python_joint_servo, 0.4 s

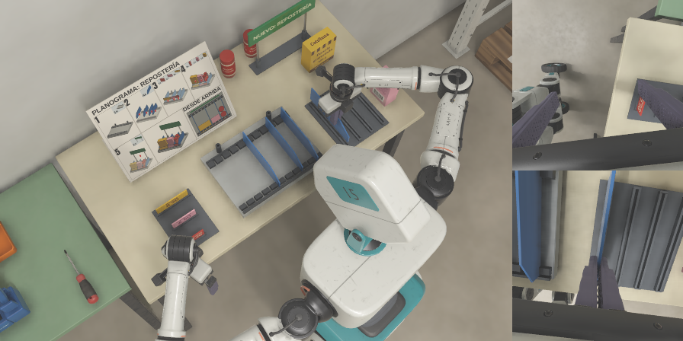R joints 92 65 -98 105 -91 84 -131, 441 -336 98, 1 0 -100, -14 -99 0, 3. L joints 93 77 -79 124 -82 101 -32, 349 331 197, 0 0 -100, 99 16 0, 128. Torso joints 403. Base. Camera -87 448 1852, 30 -25 -92, -69 -72 -3
right.servo_j([1.598, 1.134, -1.705, 1.838, -1.593, 1.459, -2.292])
right.gripper.move(0.003)
left.servo_j([1.622, 1.337, -1.381, 2.171, -1.423, 1.763, -0.563])
left.gripper.move(0.128)
torso.move(0.403)
base.move(0.000, 0.000, 0.000)

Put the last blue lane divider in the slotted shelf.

right.servo_j([1.666, 0.937, -1.627, 1.826, -1.514, 1.577, -2.110])
right.gripper.move(0.000)
